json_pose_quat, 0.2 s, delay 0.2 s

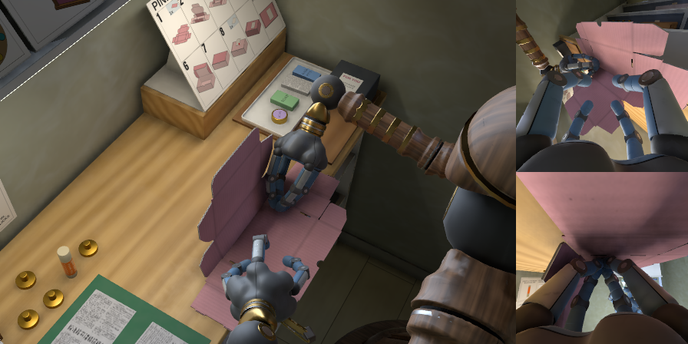R 507 -59 823, -2 73 -68, -72 47 52, 0, tips 0 -7 179, 10 2 180, -1 10 181, -11 0 179. L 414 160 928, 35 -78 -51, -43 35 -83, 59, tips 0 40 179, 40 0 178, 0 -40 178, -40 0 179. Base. Camera 122 736 1983, 32 -56 -77, -85 -53 4
{"right": {"position": [0.507, -0.059, 0.823], "rotation": [0.149, -0.361, 0.843, 0.370], "gripper": 0.000, "thumb": [0.000, -0.007, 0.179], "index": [0.010, 0.002, 0.180], "middle": [-0.001, 0.010, 0.181], "ring": [-0.011, 0.000, 0.179]}, "left": {"position": [0.414, 0.160, 0.928], "rotation": [0.041, -0.288, 0.821, -0.491], "gripper": 0.059, "thumb": [0.000, 0.040, 0.179], "index": [0.040, 0.000, 0.178], "middle": [0.000, -0.040, 0.178], "ring": [-0.040, 0.000, 0.179]}, "base": [0.000, 0.000, 0.000]}

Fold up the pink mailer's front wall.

{"right": {"position": [0.511, -0.059, 0.823], "thumb": [0.000, 0.018, 0.162], "index": [-0.027, 0.000, 0.153], "middle": [0.000, -0.027, 0.153], "ring": [0.023, 0.000, 0.154]}, "left": {"position": [0.416, 0.160, 0.928], "gripper": 0.060, "ring": [-0.040, 0.000, 0.178]}, "base": [-0.002, 0.000, 0.002]}
